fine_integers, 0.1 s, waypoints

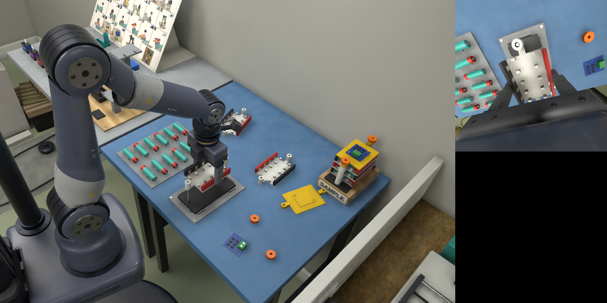R 405 32 95, 1 0 -100, 24 -97 0, 79. Base. Camera 72 -612 878, 38 61 -70, 87 -49 4
40467,3179,9476,31182,3785,165,7896,0,0,0

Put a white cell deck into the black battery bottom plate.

40495,3213,8039,31207,3791,48,6898,35,-49,3
